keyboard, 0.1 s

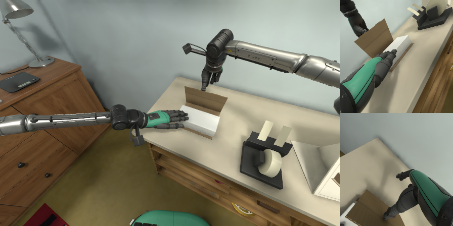R 154 350 466, -6 98 -20, 31 21 93, 96, tips 15 -13 123, 24 105 124, 6 106 125, -10 40 66, -22 40 59. L -14 449 293, 27 96 5, -83 26 -48, 30, tips 56 -104 74, 27 -144 97, 5 -154 99, -17 -146 96, -40 -121 88. Base. Camera 455, -1 74 67, 100 1 0

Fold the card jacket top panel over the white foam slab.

R> a6 f3 s17 e1 L> x3
